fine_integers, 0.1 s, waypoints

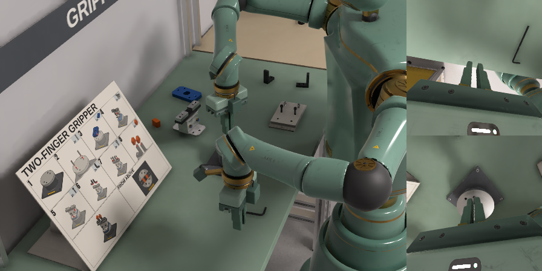R 424 -79 948, 1 -1 -100, -85 -53 0, 5. L 442 311 960, 0 0 -100, -49 -87 0, 12. Base. Camera 552 1313 1923, -3 -81 -58, -100 8 -6
42370,-7940,94757,27466,-15140,187,464,44182,31053,96024,-30365,7903,38,1163,0,0,0

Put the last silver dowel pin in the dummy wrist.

42356,-7979,94314,27536,-15037,3,0,44184,31051,96024,-30364,7903,38,1163,31,12,11
